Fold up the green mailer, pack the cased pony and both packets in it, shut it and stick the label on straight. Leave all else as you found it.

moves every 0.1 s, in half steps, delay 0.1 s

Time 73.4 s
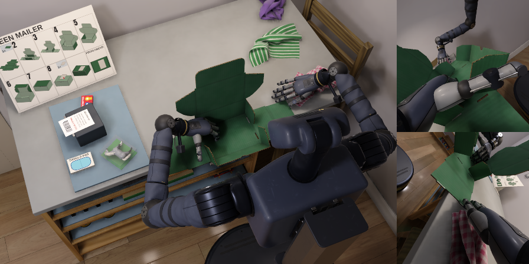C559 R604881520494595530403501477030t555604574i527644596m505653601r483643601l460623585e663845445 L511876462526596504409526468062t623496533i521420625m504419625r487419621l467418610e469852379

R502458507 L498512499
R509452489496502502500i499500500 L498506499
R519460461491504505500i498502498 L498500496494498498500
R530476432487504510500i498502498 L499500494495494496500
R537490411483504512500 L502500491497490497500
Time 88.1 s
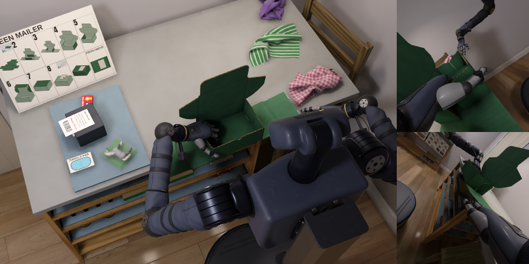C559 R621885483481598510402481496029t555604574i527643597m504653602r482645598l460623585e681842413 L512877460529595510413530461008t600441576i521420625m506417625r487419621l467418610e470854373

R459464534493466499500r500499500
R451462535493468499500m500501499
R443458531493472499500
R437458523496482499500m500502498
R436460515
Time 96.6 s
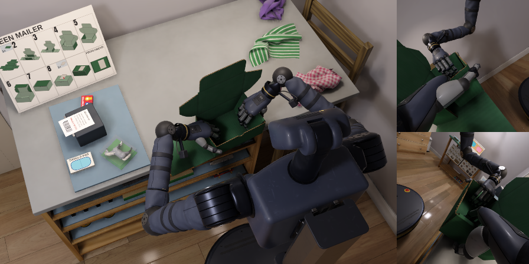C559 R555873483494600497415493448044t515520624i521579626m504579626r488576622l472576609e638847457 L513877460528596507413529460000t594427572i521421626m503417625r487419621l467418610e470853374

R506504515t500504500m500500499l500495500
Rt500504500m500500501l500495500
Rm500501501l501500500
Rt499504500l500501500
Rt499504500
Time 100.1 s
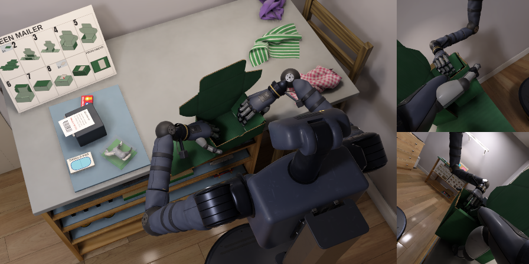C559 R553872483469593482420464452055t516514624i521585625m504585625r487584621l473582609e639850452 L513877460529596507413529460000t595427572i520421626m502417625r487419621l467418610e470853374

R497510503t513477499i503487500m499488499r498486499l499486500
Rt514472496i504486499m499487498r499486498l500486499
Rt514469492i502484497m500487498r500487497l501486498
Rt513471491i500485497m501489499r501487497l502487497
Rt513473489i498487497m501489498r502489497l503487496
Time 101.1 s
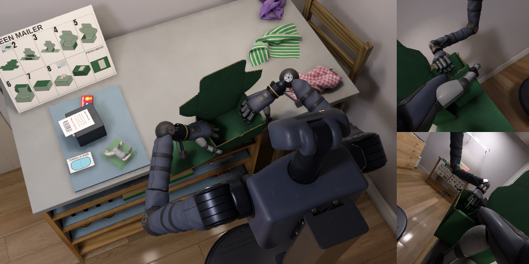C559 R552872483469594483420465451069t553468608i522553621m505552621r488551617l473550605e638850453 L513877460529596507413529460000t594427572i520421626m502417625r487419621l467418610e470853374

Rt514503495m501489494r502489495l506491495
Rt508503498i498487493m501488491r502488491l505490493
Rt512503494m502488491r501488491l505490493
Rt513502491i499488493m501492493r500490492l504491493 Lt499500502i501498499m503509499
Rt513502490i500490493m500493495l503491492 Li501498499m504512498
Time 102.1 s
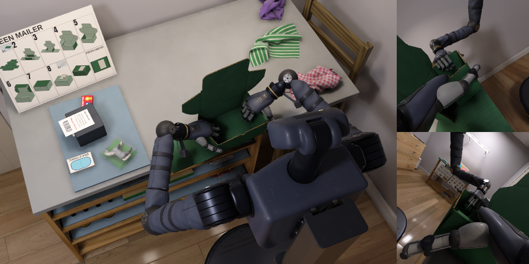C559 R552873482469593481421464451046t595478583i520538613m505538612r490537608l479538595e638851452 L512877461527596507413528459000t593427574i522417625m506410625r487419621l467418610e470853375

Rt509503488m499494494r502494494 Li498505500
Rt507502488l500501498 L495534496i498508500m501510499
Rt505502491 Li498511499
Rt506502489i499495496m500495495l500501500 Li497514499m502510499
Rt505503491l501500502 Li498515498r501500501
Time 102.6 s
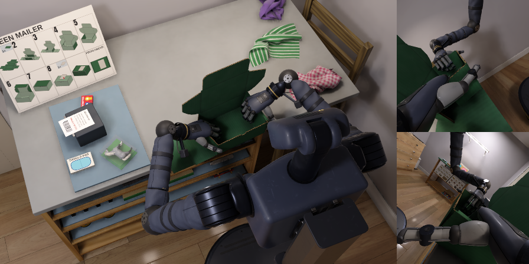C559 R552873482469593481421464451037t608485567i520538612m505537611r490537607l480539592e638851452 L512877461527596506413528459000t593427574i521417626m507413624r487419621l467418610e470853375

Rt505503490 Li498515498m501509499
Rt506504484l502499502
Rt498500504i501524513m499517513r497517513l494515514 Li501503500
Rt476493537i501525513m499519514r497519514l493518515 Li502504501m501508499r499500499
Rt446494561m499517512 Li502506501
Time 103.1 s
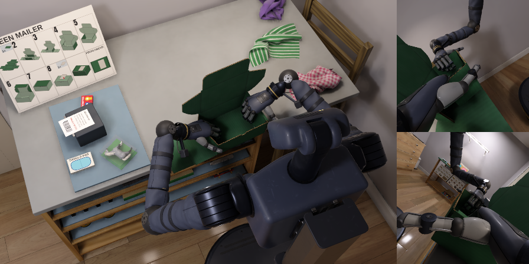C559 R552873482469593482420464451032t617493553i520541615m505539614r490538610l478540598e638851452 L512877461528596507413528459000t593427574i520418625m509416623r488419622l467418610e470853375

Rt419506557 Li502507501m501509499
Rt422515534l499504501 Li501508501
R496502502t450514512l499504500 Li500510500m500508498r500500501
Rt458519508
L497536495t499500501i499502499
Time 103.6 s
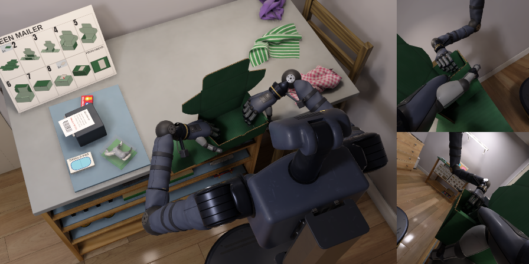C559 R554872482470594481419465453056t554488617i521562625m504556625r487555621l472557609e640851451 L512877461528596507414528458000t593427574i522418626m510420623r487419621l467418610e470853375

R484508516503496503500t465515505 Lt498501503r501500500
R489508517507496498500t466514505 Lt498501504i499502498
R495506519512496495500t466515505 Lt498502504i499505499
R496504520514496493500t467515504 Lt498501503i499507499r501501500
R496502520513498490500t467515503i500515500m500517499r500517500l500519500 Lt498501503i499509500
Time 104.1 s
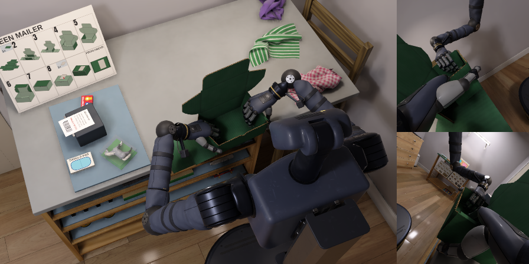C559 R555873482475595482417469454042t548502620i521562625m504556625r487555621l472560609e640850452 L512877461527596507413527458000t592428577i521417625m509423621r487419621l467418610e470853375

R504506511510498488500t487508499 L495534496
R509500508510498488500
R506502505509500486500t499500500m500509500r500510500l501506500 Lt498500502i499504501r500501500
R499506504506500487500t501498501 Lt498501504i499506501r499501500
R497508503505500488500t502498501m500504501 Lt497501504i499508501
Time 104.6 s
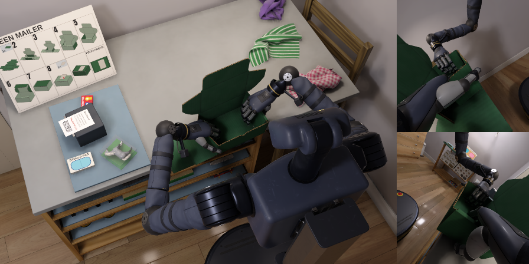C559 R557873485487599493414485451042t513518624i521577625m504574625r487573621l472579609e641847456 L512877461527596506413527458000t590430580i521418625m509423621r488419621l467418610e469853374

R497508503506500489500 Lt497501504r499502501
Rt501500500 Li498510500
Li498512500r500501500
hold
Li500503499r501499499
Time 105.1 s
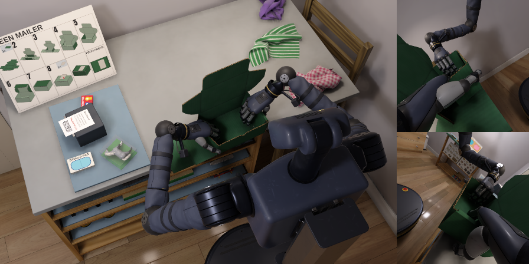C559 R557874485494600497413493451046t515516625i521577625m504578626r487578621l473580610e640846457 L512877461528596506413528459000t588432585i521418626m509424621r487420622l467418610e470853374

Li500502499r502498499
Li500501499
Li500505499r500500501
Li500508499
Li500510499
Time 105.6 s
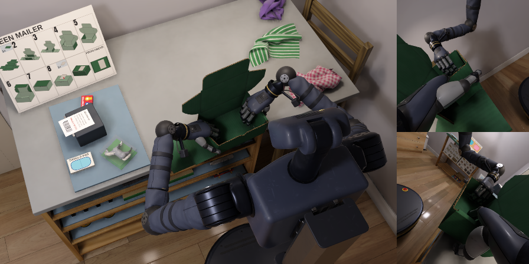C559 R557874485494600497413493451046t515517625i521577625m504578626r487578621l473580610e640846457 L512877461527596506413527458000t588433585i521417625m509424620r488418621l467418610e469853374

Li499503501r499501500
R497504503 Li499505501r498501500
R497504500 Li498507502
Lr498502500
Li498509501r500501500
Li498511499r501500500
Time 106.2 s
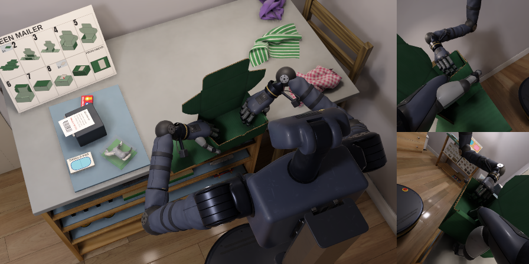C559 R557874485494600497413493451046t515516625i521577625m504578626r487578621l473580610e640847456 L512877460528596506413528459000t588433585i521417626m509425621r486420621l467418610e469853374

Rt500501500m500499500r500499500l500501500
R498504506t500505500i500495500m500495500r500495500l500497500
Rm500495500
R498502509498500499500t500505500i500495500m500495500r500495500
Rt500505500i500495500m500495500r500495500l500497500
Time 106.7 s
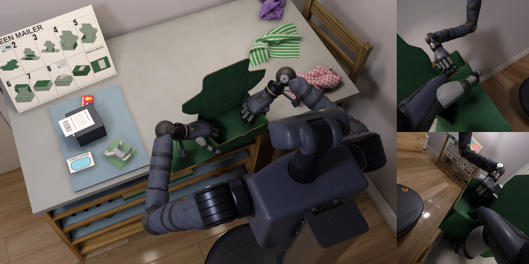C559 R557874485494600497413493451039t515520625i521573625m504574626r487574621l472578610e640847457 L512877460528596506413528459000t588433585i521418626m509425621r487420621l467418610e470853374

R499502507498502499500i500495500m500495500r500495500l500497500
Rt500505500i500495500m500495500r500495500
Rt500505500i500495500m500494500r500495500l500497500
Rt500505500i500495500m500494500r500495500l500496500
Rt500505500i501500500m500499500r500495500
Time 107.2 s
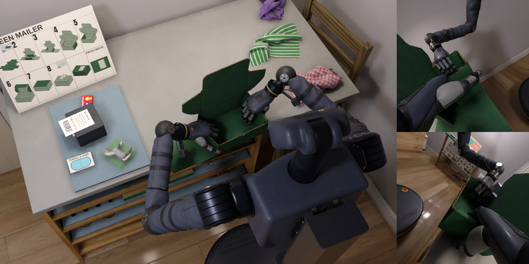C559 R557874486494600496413493452025t515527625i521567625m504567626r487566621l472574610e640846457 L512877460528596506413528459000t588433585i521418626m509425621r487420621l467418610e470853374

R499504504t501508498i500496499m500497499r500499500l500492500
Rt502522492i500489496m500494497r501497499l500490500
Rt504534485i499481493m501489495r501494498
R497504503500500500500t504536484i499481493m501488495
Rt504534484i499482494
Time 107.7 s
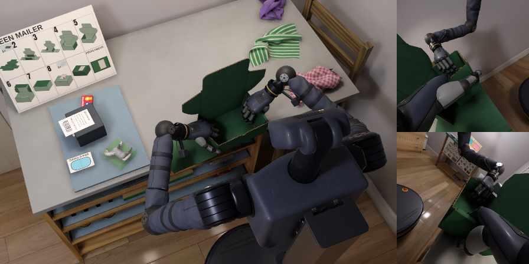C559 R558874486494600496413493452017t515531624i521563624m504564625r488564621l472563610e640846457 L512877460528596506413528459000t588433585i521418626m509426621r487420621l467418610e470853374

Ri499486495m500493498r500497499l500498500
Rt504530485m500496499l500497500
R488498498
R490498500
R492498501497498503500m500495498
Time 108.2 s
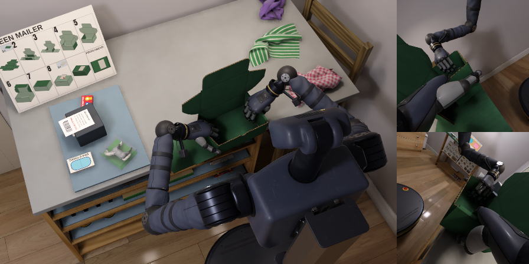C559 R559875487495600497412494452004t515537622i520556623m505556623r488558620l472559610e640846457 L512877461528596506413528459000t588433585i521419626m509426621r487420621l467418610e469853374

R494496501i500489496
R496496502
R497496503499500502500t504531485i500486495m500492497l500499500
R499496504497500503500m500491496r500499500l500498500
R499496504i499485494m500490496l500497500
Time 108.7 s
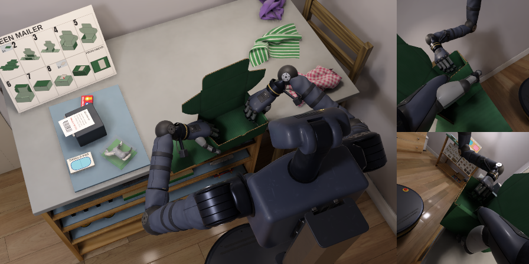C559 R559874487493600496413492452003t515538622i521557624m504557623r488558620l472559610e641846457 L512877460528596506413528459000t588433585i521418626m509425621r487420621l467418610e470853374

R501496506i498484494r500498500l501496499
R502496507500500503500
R502498507
Rm501489494r500497499
R502498507500502500500
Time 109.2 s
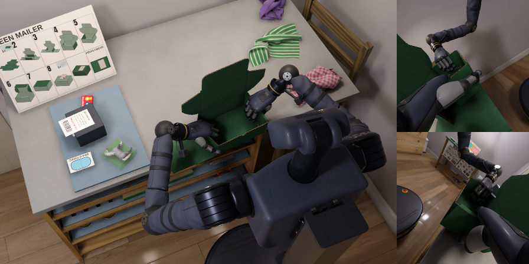C559 R559874487491599495413490451003t515539623i519557625m503557624r488558621l472558610e641846457 L512877460529596506414528459000t588433585i521418626m509425621r487419621l467418610e470853374

Rt504531485i501482493m501487494
hold
hold
R502502507
R502506507
R502508507500502500500
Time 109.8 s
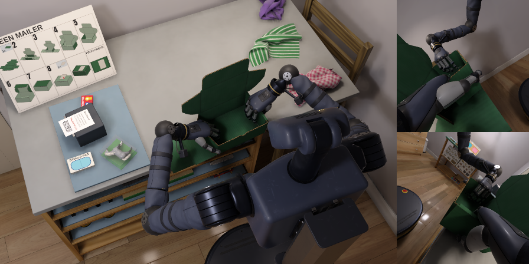C559 R559874487491599495413490451003t516538623i523556625m502556624r488558620l472558610e641846457 L512877460529596506413528459000t588433585i521418626m509425621r487419621l467418610e470853374

R502508504t503532484m502487493r501497499 Li500503499
R502512504 Li500505499
R500514503 Li500506499
R500516503 Li499509499r500500501
R500520503 Li499511499
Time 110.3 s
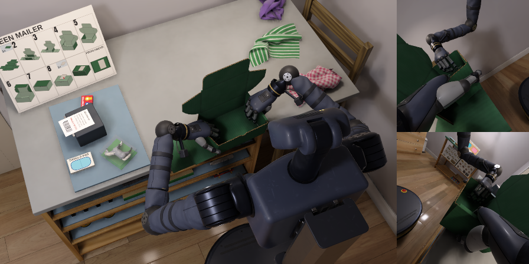C559 R559874487491599495413489451003t516538623i523556625m503556624r488557620l472557610e641846456 L512877460528596506413528459000t588433585i521417625m509425620r487419621l467418610e470853375

R500524503t502532484m502487492 Li499513499
R499526502
Rt504534482i496483492m502492497r500498500
L497534497
R500526503498502499500
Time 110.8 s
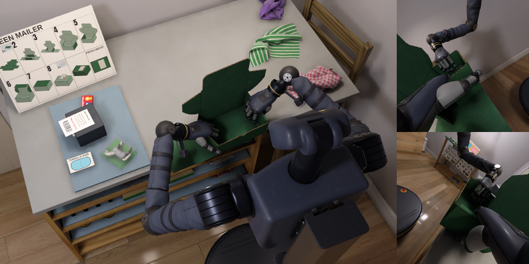C559 R559875487490599495413489452003t515537624i523555625m502555623r488557620l472557610e641847456 L512877460528596507413528458000t588433585i521418625m509425620r487420621l467418610e470853375

hold
hold
Rt504527487i503487494m501493497
R499528504t503521491i503490496m501495498r500499500
R501530506498502499500t503517494i502492497m501496499
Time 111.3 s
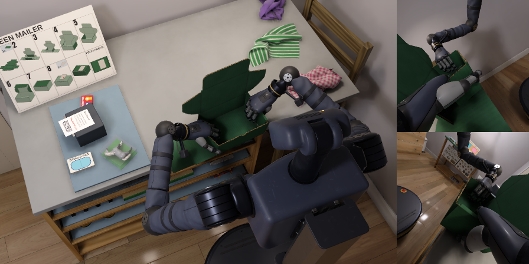C559 R559875487490599495413489452003t515538623i520556624m504556624r488557621l472557610e642847456 L512877460528596507413528458000t588433585i521418625m509425620r487420621l467418610e470853375

R502532504497502500500t501514495i500493498l501498499
R503534505t501512496i499495498m500497499
Rt501511497i499496499
Rt501510497m500498499l500499500
R503534505t501509497i500496499
Rt501509498i500497499m500498500
Rt500508498
hold
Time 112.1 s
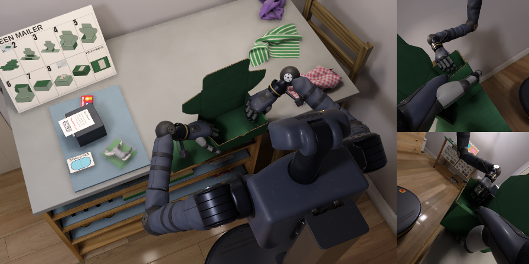C559 R559875487489599495413488452004t516537624i521556624m504557625r488557621l472558610e642847456 L512877460528596507413528458000t588433585i521418625m509425621r487420622l467418610e470853375

hold
R505528504t500507498
R503522503496502499500
R502516504l501498499
R500508503496500502500
R500502503
R497498503
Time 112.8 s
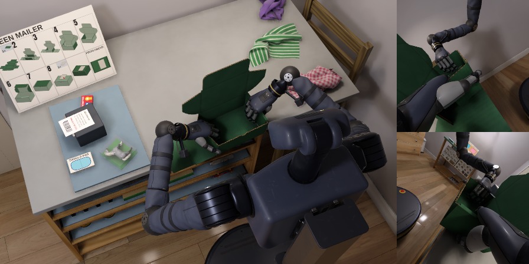C559 R559874487489599494413487452005t515537624i521557625m504557625r488558621l472558609e642847456 L512877460528596507413528458000t588433585i521418625m509425621r487420622l467418610e470853374

R497498503l500499500
hold
Rt501508498i500497499r500499500
hold
Rt504496500i500496498m500496498r500496498l501497499
Rt503492501r500496498
Rt503492501
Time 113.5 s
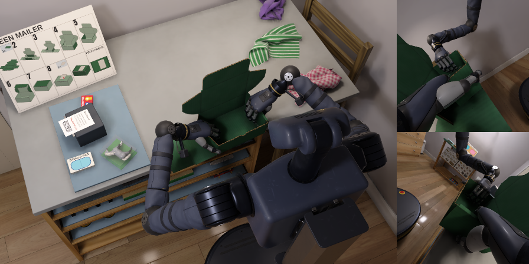C559 R559874486488599493413487452007t517534624i521556624m504556625r488556621l472557609e642847456 L512877461528596507413528459000t588433585i522419625m509425621r487420622l467418610e470853374

Rt502489502i500497499
Rt502489501i500497499l501498499
Rt502489501m500497499
Rt500490501i500497499
Rt500490501i500496499l500498500
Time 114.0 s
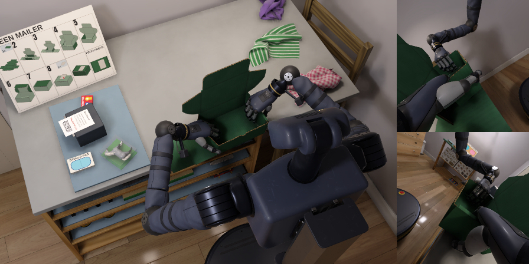C559 R559874486488599493413486452019t520521626i521555624m504555624r488555620l473556609e642847456 L512877461528596507413528459000t588433585i522418625m509425621r487420622l467418610e470853374

Rt500490500m500497498l500498499
R503504505t500490500
Rt500489499l500498499
Rt500489500
Rt500490499
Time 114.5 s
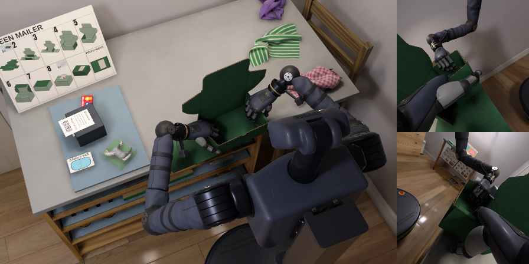C559 R559873486488599493413486452029t520510626i522554624m504554624r488555620l472555608e642847456 L512877461528596507413528459000t588433585i522418625m509425621r487420622l467418610e470853374

Rt500490499
R501504506496502505500t500490498
R499504504495502509500t500490498
R499504504494500511500t500490498r500498500
R499506502494500511500t500490498i500497498m500498499r500499500
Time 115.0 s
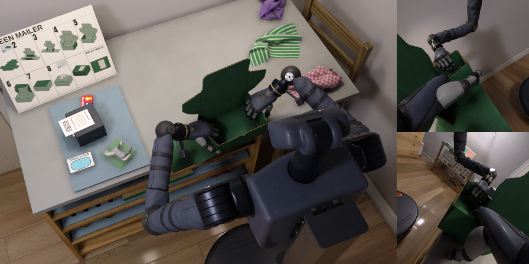C559 R558873486485599492413483453038t520500625i522553623m504553623r488554620l472555608e642847455 L512877461528596507413528459000t588433585i522418625m509425621r487420622l467418610e470853374

R496508502494500511500m500498499l500498499
R494510501493500512500t500493498i500498499l501498499
R496510502491500511500t500493498i500498499
R494512501491500511500t501493499l501499500
R493514499493500512500t500493499i500499500
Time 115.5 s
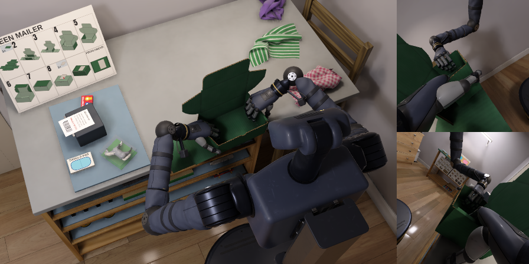C559 R557872485476596487416473454044t520491623i522550622m504551622r488553620l473552607e642849453 L512877460528596507413528458000t588433585i521419625m509425621r487420622l467418610e470853374

R494516501493500512500t500493498
R496518502492500509500t500491496
Rt500490496
R500520503t500490496
hold
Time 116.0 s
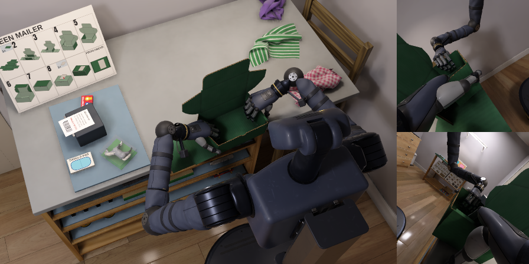C559 R555871485469594484417466455052t521483621i522549622m504551622r488553620l474552607e641850452 L512877460528596507413528458000t588433585i521418625m509425621r487420622l467418610e470853374

Rt510483490
Rt510483490
Rt510484490
Rt509492493
Rt509495495
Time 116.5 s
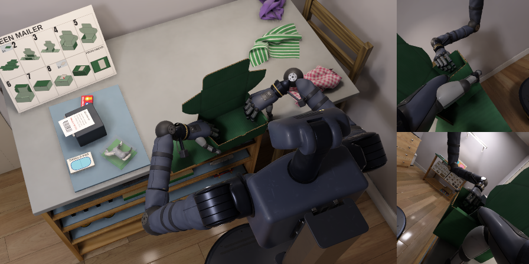C559 R555872485469594484418465455067t529467613i522549622m504551622r488553620l474552607e641850452 L512877460528596507413528458000t588433585i522418625m509425621r487420622l467418610e470853374

Rt510498496
Rt510501499
Rt508503501i499493496m501493494r501491495l504493496
Rm501489492r502487492
Rt505504502i499494496m501490492r502488492
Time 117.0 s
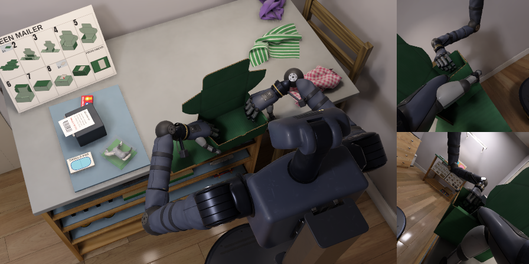C559 R556872485469594483418465455066t541465609i521545620m505547619r488548617l476548605e641850452 L512877460528596507413528459000t588433585i522419625m509425621r487420622l467418610e470853374

Rt505504502i499497497m500494494r501492494l502496497
Rt505504502i499497497m501494493r501492493l502497497
Rt504504501i499497497m501492492l502497497
Rt504504500i500497496m501491490l501498497
Rt504503500m501490490l501498497
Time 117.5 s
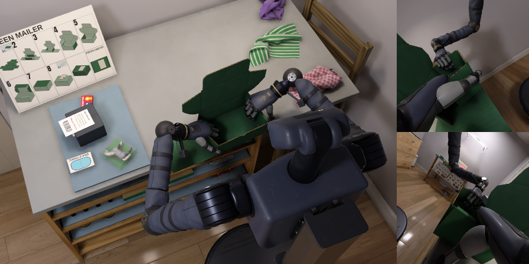C559 R555872484470594483418465454057t546467610i519540615m505540612r490540611l479543601e641850452 L512877460528596507413528459000t588433585i522418625m509425621r487419622l467418610e470853374

Rt504503501l501498497
Rt505503501m501492492l501498497
Rl501498497
Rt504504501l501498496
Rt504503501l501497496
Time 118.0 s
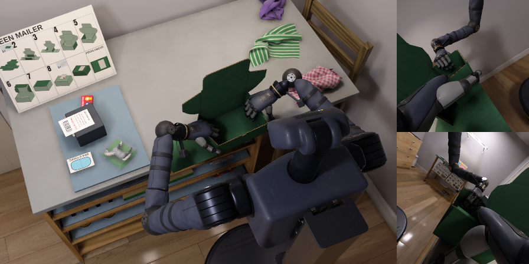C559 R555873484470594483418465454055t551468608i520539613m505538611r490538610l479542598e641850452 L512877460528596507413528459000t588433585i522418625m509425621r488419622l467418610e470853374

Rt504503500l502496495
R506510508t504503500i500499498l502494494
R508514506t504503500l502493493
R508518506t504503500l503494494
R509522508t505504501l503494495
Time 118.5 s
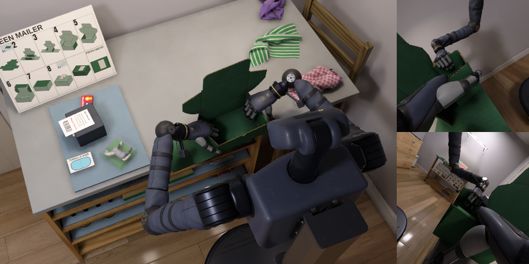C559 R554873484470594483418465454054t555468606i520538611m506536609r490537608l480540595e640850452 L512877460528596506413528459000t588433585i522418625m509425621r488419622l467418610e470853375

R509526508i500499500l503495496
R511530509t505505502l502496498
R512534507t505506502l501497500
R512538507r500499499l500499501
R512544507t504506502l499501502
